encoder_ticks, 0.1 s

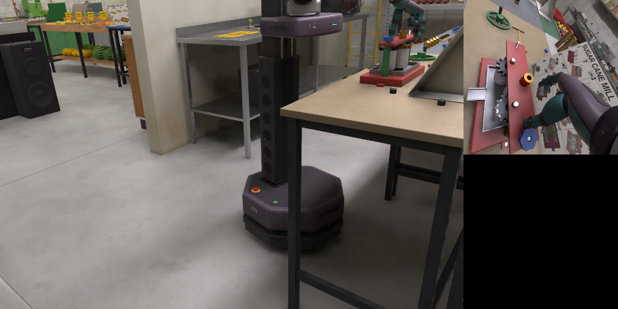R joints 60 82 91 109 -68 53 -27, 491 78 1029, 3 -1 -100, 33 94 0, 86, tips 24 -2 125, 24 99 125, 6 99 125, -10 40 66, -21 39 59. Torso joints 785. Base. Camera 1303 -1234 1213, -77 51 -40, 57 82 -6
2728,2980,3079,3293,1276,2651,1742,86,24,-2,125,24,99,125,6,99,125,-10,40,66,-21,39,59,785,0,0,2048

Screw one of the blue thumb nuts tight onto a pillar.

2730,2993,3083,3255,1289,2673,1694,90,10,-6,124,24,99,125,6,99,125,-10,40,66,-21,40,59,785,0,0,2048
